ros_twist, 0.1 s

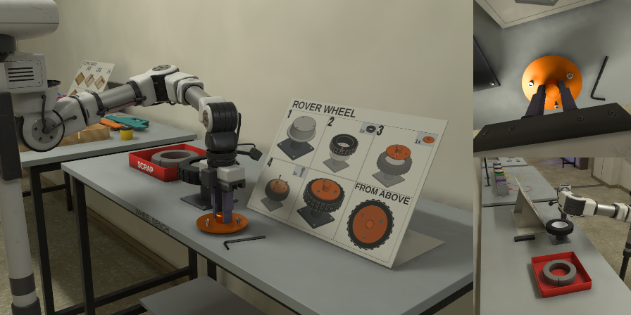R 493 -382 28, 0 -1 -100, -8 -100 1, 27. Base. Camera -200 -1178 438, 66 71 -25, 73 -68 0

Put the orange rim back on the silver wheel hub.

twist: {linear: {x: -0.001, y: 0.000, z: 0.059}, angular: {x: 0.00, y: 0.00, z: 0.00}}
gripper: {position: 0.001}
cmd_vel: {linear: {x: 0.000, y: 0.000}, angular: {z: 0.00}}
